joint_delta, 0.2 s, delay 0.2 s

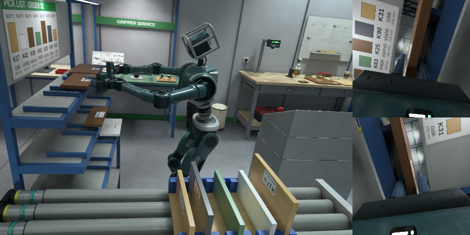R joints 84 38 -81 80 4 -25 -10, 739 -152 1195, 95 31 0, 0 0 100, 30. L joints 84 39 -81 82 3 -27 -9, 736 162 1194, 96 -27 0, 0 0 -100, 30. Torso joints 425. Base. Camera 391 1663 1580, -13 -92 -37, -99 10 8

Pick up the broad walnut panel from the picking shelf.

R500502500501500501500478 L501501498501499499497478 B500500500
